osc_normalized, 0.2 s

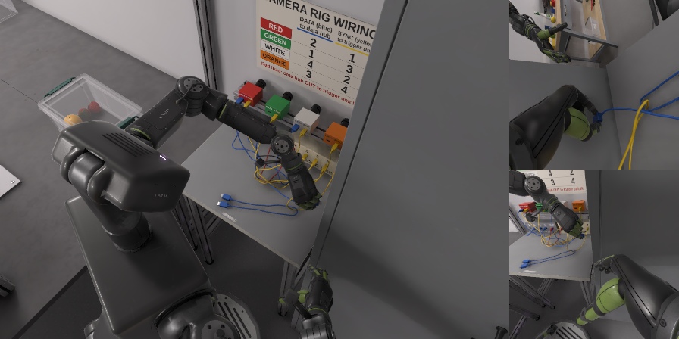R 312 -145 135, -14 61 -78, 98 22 0, 96, tips 15 -12 123, 21 106 124, 4 106 125, -13 107 122, -28 104 102. L 513 45 102, 52 -27 -81, 55 83 8, 5, tips 12 -32 124, 16 -59 125, 7 -46 62, -10 -44 55, -22 -42 50. Base. Camera 61 -356 1085, 30 50 -81, 85 -53 -1

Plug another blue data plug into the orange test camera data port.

[0.000, 0.000, 0.000, 0.000, 0.000, 0.000, -1.00, 0.000, 0.000, 0.000, 0.000, 0.000, 0.000, 0.000, 0.000, 0.000, 0.000, 0.000, 0.000, 0.000, 0.000, 0.000, 0.070, 0.049, 0.087, -0.045, 0.021, 0.221, 1.00, 0.000, 0.000, 0.000, 0.000, 0.000, 0.000, 0.000, 0.000, 0.000, 0.000, 0.000, 0.000, 0.000, 0.000, 0.000, 0.000, 0.000, 0.000]
